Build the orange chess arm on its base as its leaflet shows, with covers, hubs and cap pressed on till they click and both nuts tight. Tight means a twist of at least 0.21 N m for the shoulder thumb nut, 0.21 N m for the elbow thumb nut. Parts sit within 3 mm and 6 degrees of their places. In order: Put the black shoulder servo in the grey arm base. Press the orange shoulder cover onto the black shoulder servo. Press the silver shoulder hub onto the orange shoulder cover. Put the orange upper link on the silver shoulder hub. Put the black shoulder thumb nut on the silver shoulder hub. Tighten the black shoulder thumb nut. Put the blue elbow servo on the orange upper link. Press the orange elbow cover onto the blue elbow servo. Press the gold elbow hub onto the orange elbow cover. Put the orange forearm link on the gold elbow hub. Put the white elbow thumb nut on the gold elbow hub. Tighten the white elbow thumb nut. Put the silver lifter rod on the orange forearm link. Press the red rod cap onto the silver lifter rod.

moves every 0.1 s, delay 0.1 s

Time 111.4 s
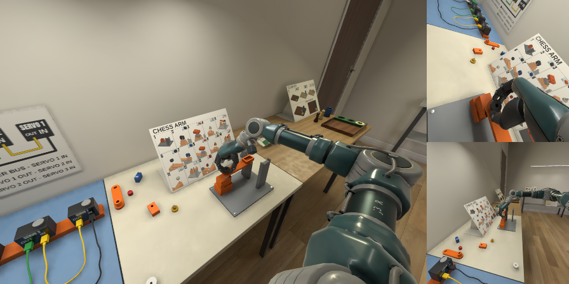C533 R514612376501600499407501537022t515528624i524565625m506565625r490542556l478541551e593562311 E456533

R500499498501544501500
R500500498500544500500
R499500499500544500500
R499499499500545500500
R499499499500548500500
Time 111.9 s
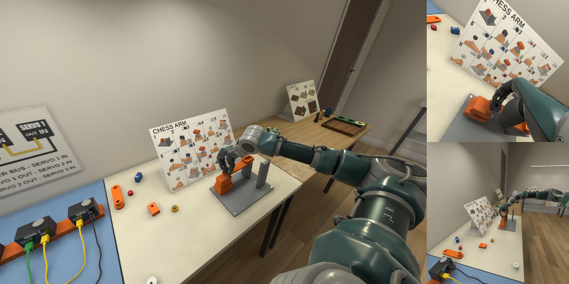C533 R515612376500600499454501589022t516528624i524565625m506565625r490542556l478541551e595562308 E456533

R500500499501552500500
R500500499501554499500
R499499499500554499500
R499500499499555500500t501514496m500494498r499501499
R500500499500555500500
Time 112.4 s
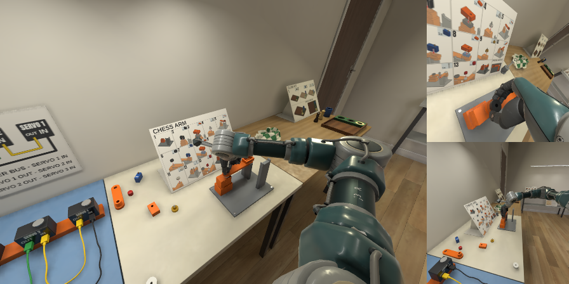C533 R515613376499600500554501584022t515528624i524565625m506565625r490542556l478541551e579556325 E456533

R500499499500555499500e456483526
R500499499499555499500
R501499499499555499500
R500500498499554500500e467496514
R500499498499541500500
